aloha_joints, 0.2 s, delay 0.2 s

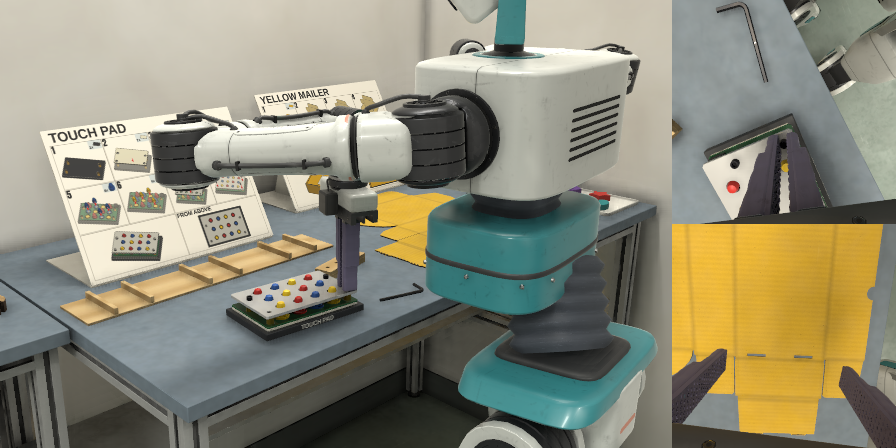R joints 102 83 -93 128 -83 96 -31, 332 -347 950, 0 0 -100, -97 23 0, 126. L joints 85 31 -92 131 84 -90 162, 292 87 873, 0 0 -100, -88 47 0, 8. Torso joints 338. Base. Camera -446 1027 1354, 60 -74 -30, -78 -63 0
[1.477, 0.548, -1.600, 2.292, 1.458, -1.568, 2.824, 0.06, 1.774, 1.441, -1.615, 2.229, -1.451, 1.679, -0.542, 0.98, 0.338, 0.000, 0.000, 0.000]

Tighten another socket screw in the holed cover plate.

[1.510, 0.545, -1.625, 2.296, 1.471, -1.543, 2.142, 0.00, 1.778, 1.441, -1.613, 2.228, -1.447, 1.684, -0.542, 0.98, 0.336, 0.000, 0.000, 0.000]
